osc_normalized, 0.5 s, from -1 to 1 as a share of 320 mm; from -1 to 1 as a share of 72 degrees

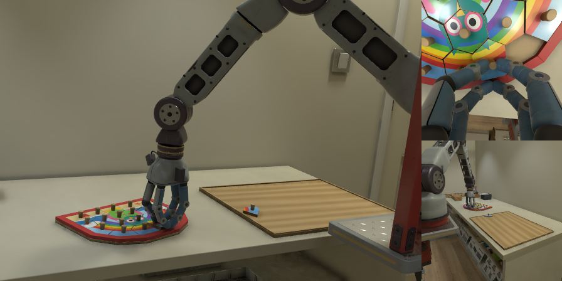R 651 453 33, 1 0 -100, 16 -99 0, 7, tips 18 -9 145, 18 13 146, -18 7 146, -18 -4 146. Camera -451 1001 478, 84 -50 -20, -49 -87 9

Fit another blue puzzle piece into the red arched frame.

[0.003, 0.000, -0.010, 0.000, 0.000, 0.000, 0.87, 0.000, -0.028, 0.010, 0.000, 0.049, 0.018, 0.000, 0.047, 0.022, 0.000, -0.050, 0.023]
